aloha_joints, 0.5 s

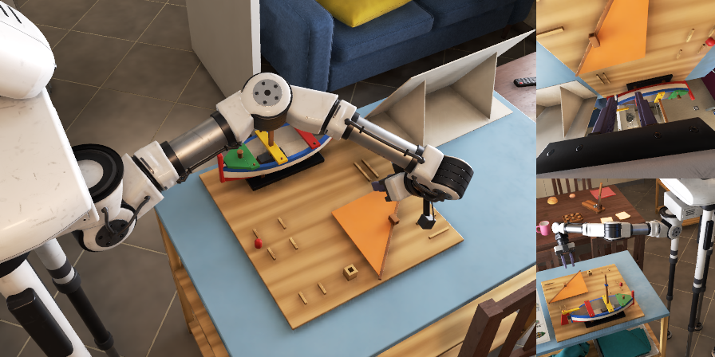R joints -10 106 113 70 -89 -110 37, 823 -83 184, -1 67 -74, -100 -1 0, 33. Torso joints 679. Base. Camera 243 -633 1073, 30 58 -76, 88 -47 -1
[-0.180, 1.850, 1.964, 1.222, -1.549, -1.919, 0.646, 0.30, 0.679, 0.000, 0.000, 0.000]

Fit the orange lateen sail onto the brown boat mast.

[0.125, 1.617, 2.138, 0.734, -1.370, -1.923, 0.804, 0.30, 0.679, 0.000, 0.000, 0.000]
